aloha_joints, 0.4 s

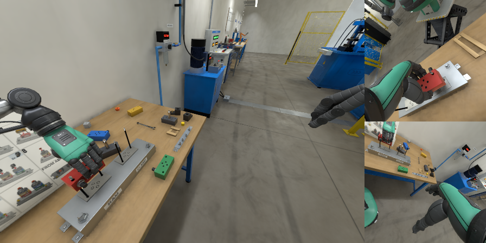R joints 18 67 53 134 110 -115 13, 271 -326 361, -1 0 -100, 86 50 -1, 96, tips 15 -12 123, 21 106 124, 4 106 125, -13 107 122, -28 104 102. L joints 96 70 -88 103 123 -89 -88, 412 260 152, 4 6 -100, 50 86 7, 41, tips 15 -20 124, 21 -76 126, 4 -76 125, -13 -76 122, -27 -72 109. Torso joints 235. Base. Camera 151 -10 503, 80 -10 -59, -11 -99 2
[1.682, 1.220, -1.540, 1.795, 2.139, -1.545, -1.532, 0.42, 0.015, -0.020, 0.124, 0.021, -0.076, 0.126, 0.004, -0.076, 0.125, -0.013, -0.076, 0.122, -0.027, -0.072, 0.109, 0.315, 1.163, 0.917, 2.332, 1.914, -2.008, 0.230, 1.00, 0.015, -0.012, 0.123, 0.021, 0.106, 0.124, 0.004, 0.106, 0.125, -0.013, 0.107, 0.122, -0.028, 0.104, 0.102, 0.235, 0.000, 0.000, 0.000]

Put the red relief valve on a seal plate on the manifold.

[1.630, 1.216, -1.611, 1.788, 2.099, -1.448, -1.596, 0.26, 0.016, -0.045, 0.117, 0.021, -0.062, 0.123, 0.004, -0.069, 0.123, -0.013, -0.072, 0.121, -0.027, -0.072, 0.109, 0.315, 1.161, 0.918, 2.333, 1.914, -2.010, 0.230, 1.00, 0.015, -0.012, 0.123, 0.021, 0.106, 0.124, 0.004, 0.106, 0.125, -0.013, 0.107, 0.122, -0.028, 0.104, 0.102, 0.236, 0.000, 0.000, 0.000]
